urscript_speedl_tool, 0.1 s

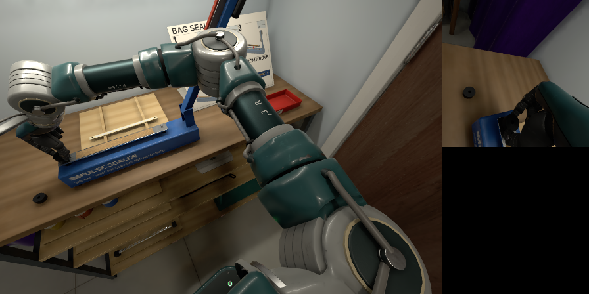R -419 369 285, 0 100 -1, -97 0 25, 10, tips 15 29 124, 15 64 126, 7 44 65, -9 40 58, -21 40 53. Base. Camera 470, 0 77 64, 100 0 0

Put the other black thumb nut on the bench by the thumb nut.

speedl(in_tool([0.000, 0.000, -0.010, 0.00, 0.00, 0.00]), a=5)
rq_move(255)
set_thumb([0.000, 0.000, 0.000])
set_index([0.000, 0.000, 0.000])
set_middle([0.000, 0.010, -0.005])
set_ring([0.000, 0.000, 0.000])
set_little([0.000, 0.000, 0.000])
set_base([0.000, 0.000, 0.00])
